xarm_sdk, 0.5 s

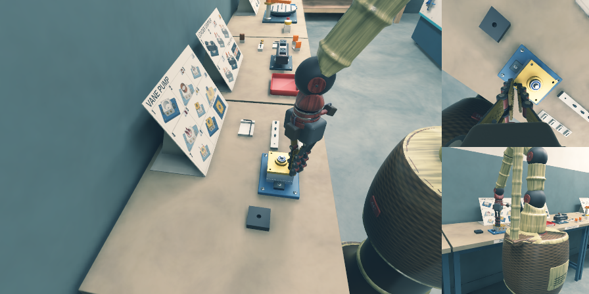R 452 -26 81, 0 0 -100, 59 -80 0, 6. Camera 585 487 613, 11 -73 -67, -99 -11 -4
arm.set_servo_cartesian([452.2, -26.4, 81.5, 179.9, 0.1, 36.5])
arm.set_gripper_position(41)

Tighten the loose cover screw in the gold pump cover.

arm.set_servo_cartesian([451.7, -23.2, 80.1, 179.8, -0.3, 7.1])
arm.set_gripper_position(3)
